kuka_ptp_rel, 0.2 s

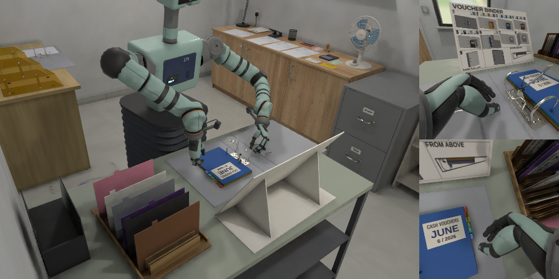R joints 116 67 -126 111 125 -56 134, 452 -197 907, -23 63 -74, 28 -69 -67, 13, tips 13 27 104, 18 52 105, 3 52 105. L joints 39 51 -48 107 64 -36 70, 490 80 836, -11 -70 -71, -99 16 0, 13, tips 13 -26 105, 18 -52 105, 4 -53 105. Torso joints 229. Base. Camera 1146 -902 1601, -58 62 -53, 72 70 3

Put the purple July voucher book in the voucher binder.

R: PTP_REL {A1 3.68, A2 1.39, A3 0.85, A4 -0.11, A5 -0.82, A6 -8.01, A7 -1.99}
R: GRIP(13.2)
L: PTP_REL {A1 -0.04, A2 0.03, A3 0.00, A4 0.01, A5 0.01, A6 0.06, A7 -0.05}
L: GRIP(13.9)
